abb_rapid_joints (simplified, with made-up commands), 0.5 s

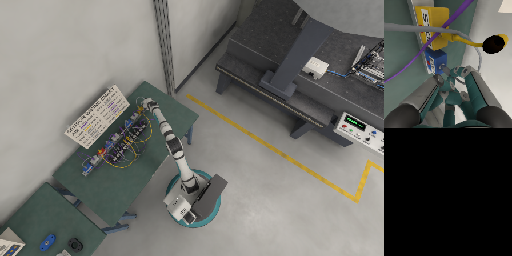R joints 26 38 73 14 25 18, 802 -338 951, 68 -22 -70, 35 -75 57, 24, tips 0 23 109, 13 2 145, -16 -18 82, -1 13 145, -23 -7 146. Torso joints 511. Base. Camera -33 178 2529, 21 -33 -92, -80 -59 3
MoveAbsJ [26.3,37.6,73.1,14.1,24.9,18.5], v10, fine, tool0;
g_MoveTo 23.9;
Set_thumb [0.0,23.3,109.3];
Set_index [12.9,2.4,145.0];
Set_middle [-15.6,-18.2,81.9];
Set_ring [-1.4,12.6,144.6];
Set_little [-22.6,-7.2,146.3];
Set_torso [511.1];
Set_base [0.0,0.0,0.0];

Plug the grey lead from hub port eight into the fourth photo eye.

MoveAbsJ [26.3,38.4,74.0,14.7,24.1,17.9], v40, fine, tool0;
g_MoveTo 9.6;
Set_thumb [0.0,27.8,100.2];
Set_index [2.7,2.7,139.8];
Set_middle [-12.6,-16.7,93.2];
Set_ring [1.1,2.2,139.2];
Set_little [-22.8,-7.1,146.3];
